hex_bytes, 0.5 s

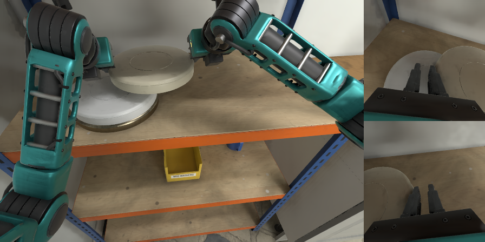R 49 229 483, -17 65 74, 97 -1 23, 20. L -206 228 420, -19 64 74, 97 1 25, 21. Camera 332, 0 70 71, 100 0 0

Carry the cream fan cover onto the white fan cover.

82C3F187990B80371FBF37483F9762909817705BDC
